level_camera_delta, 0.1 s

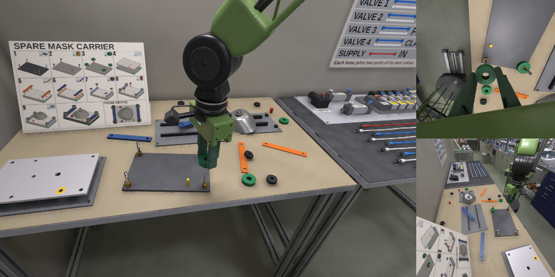R 17 344 385, 0 100 -1, -47 0 88, 37. Base. Camera 446, 3 58 81, 100 -6 0

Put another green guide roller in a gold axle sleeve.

R500524500501500500463 B500500500
